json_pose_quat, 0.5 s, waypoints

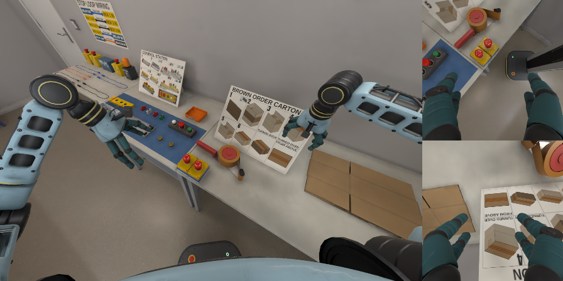R 444 -379 1082, 13 -11 -99, 72 70 2, 81, tips 19 -49 131, 19 48 131, -19 49 131, -19 -49 131. L 433 193 1123, 0 -43 -90, -100 0 0, 112, tips 19 66 131, 19 -66 131, -19 -66 131, -19 66 131. Base. Head -6 50. Camera 130 -9 1483, 64 -7 -77, -10 -99 0
{"right": {"position": [0.444, -0.379, 1.082], "rotation": [0.081, 0.389, 0.917, -0.024], "gripper": 0.081, "thumb": [0.019, -0.049, 0.131], "index": [0.019, 0.048, 0.131], "middle": [-0.019, 0.049, 0.131], "ring": [-0.019, -0.049, 0.131]}, "left": {"position": [0.433, 0.193, 1.123], "rotation": [0.155, 0.691, -0.689, 0.154], "gripper": 0.112, "thumb": [0.019, 0.066, 0.131], "index": [0.019, -0.066, 0.131], "middle": [-0.019, -0.066, 0.131], "ring": [-0.019, 0.066, 0.131]}, "base": [0.000, 0.000, 0.000], "head": [-0.105, 0.872]}

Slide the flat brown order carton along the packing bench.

{"right": {"position": [0.379, -0.551, 1.079], "rotation": [0.037, 0.658, 0.752, -0.025], "index": [0.019, 0.048, 0.130]}, "left": {"rotation": [0.154, 0.691, -0.689, 0.154]}}
